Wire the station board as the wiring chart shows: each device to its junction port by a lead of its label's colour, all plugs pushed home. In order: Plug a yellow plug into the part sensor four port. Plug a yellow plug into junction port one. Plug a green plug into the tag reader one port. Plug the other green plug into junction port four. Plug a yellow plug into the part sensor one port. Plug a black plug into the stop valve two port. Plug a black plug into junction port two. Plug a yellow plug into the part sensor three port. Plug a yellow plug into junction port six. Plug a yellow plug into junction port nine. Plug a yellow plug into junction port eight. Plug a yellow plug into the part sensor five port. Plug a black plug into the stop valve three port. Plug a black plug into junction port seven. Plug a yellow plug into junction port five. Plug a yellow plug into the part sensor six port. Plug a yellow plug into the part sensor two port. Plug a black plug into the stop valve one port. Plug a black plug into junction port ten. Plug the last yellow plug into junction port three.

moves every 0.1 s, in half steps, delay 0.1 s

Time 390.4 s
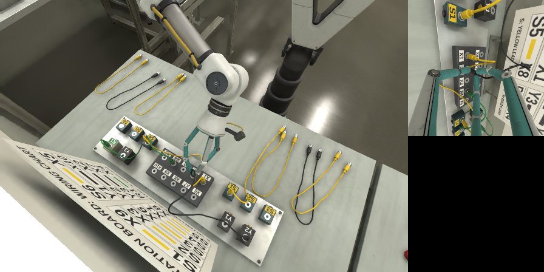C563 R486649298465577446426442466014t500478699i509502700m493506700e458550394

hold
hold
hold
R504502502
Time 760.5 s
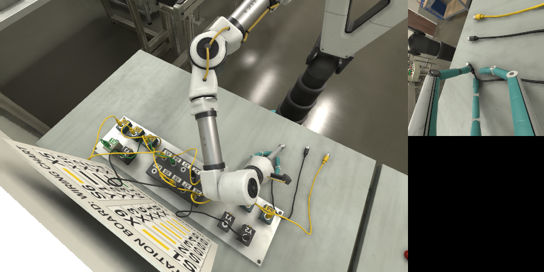C563 R557667317557561555456579457024t500478700i514508699m486508699e499596362

Ri504502501
Ri504503501
Ri503503501m499502501
Ri501503501m500502502
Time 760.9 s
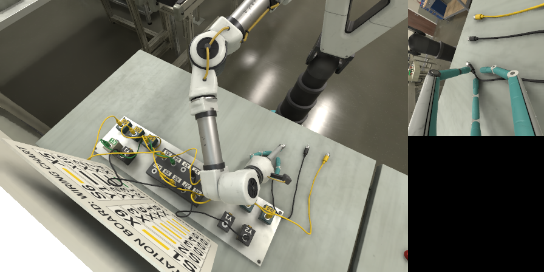C563 R557667318557561555456579457026t500478700i516508699m484509699e499596362

Ri500504501m501502502
Ri499504501m502502501
Ri497503501
hold
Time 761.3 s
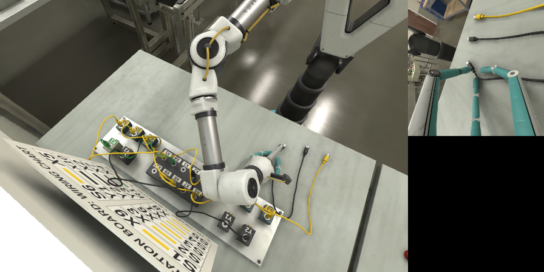C563 R557667317557561555456579457026t500478700i517509700m485508701e499596362

hold
hold
hold
hold
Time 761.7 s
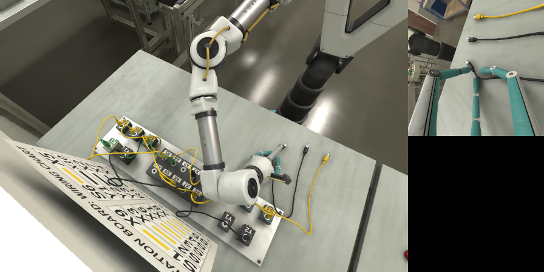C563 R557667317557561555456579457024t500478700i514509700m485509700e499596362

hold
hold
hold
hold
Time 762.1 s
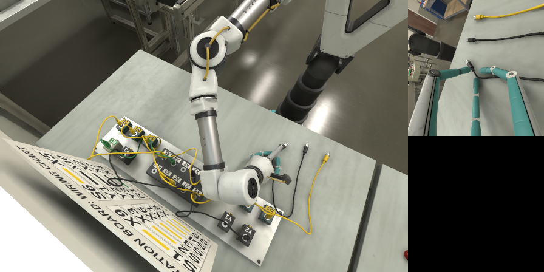C563 R557667317557561555456579457024t500478700i514509700m485509700e499596362

hold
hold
hold
hold
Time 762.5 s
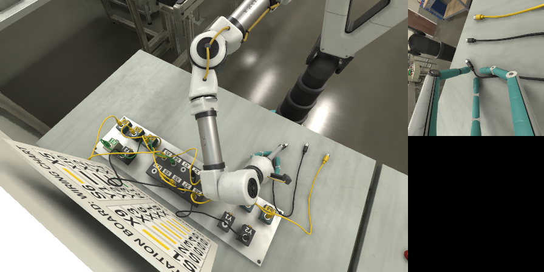C563 R557667317557561555456579457024t500478700i514509700m485509700e499596362

hold
hold
hold
hold
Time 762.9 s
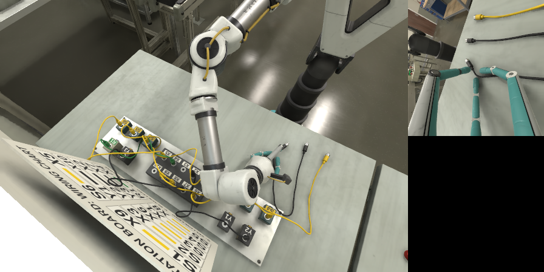C563 R557667317557561555456579457024t500478700i514509700m485509700e499596362

hold
hold
hold
hold
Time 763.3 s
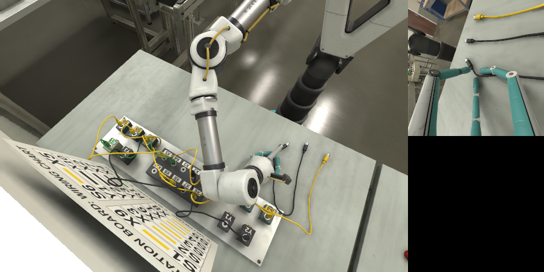C563 R557667317557561555456579457024t500478700i514509700m485509700e499596362

hold
hold
hold
hold
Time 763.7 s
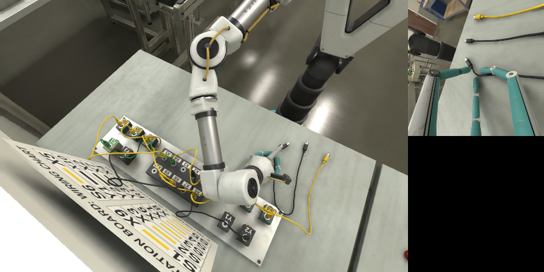C563 R557667317557561555456579457024t500478700i514509700m485509700e499596362

hold
hold
hold
hold
